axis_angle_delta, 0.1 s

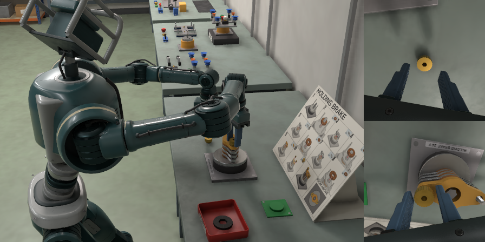R 526 -42 140, 0 0 -100, -17 99 0, 37. L 528 196 65, 1 0 -100, -86 52 0, 47. Base. Camera -27 -1226 883, 27 85 -46, 95 -31 -1

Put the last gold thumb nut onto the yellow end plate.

right position: 0.0 0.0 0.0; rotation: 0.00 0.00 1.00 4.5; gripper: 0.0
left position: 0.0 0.0 0.0
base: 0.0 0.0 0.0
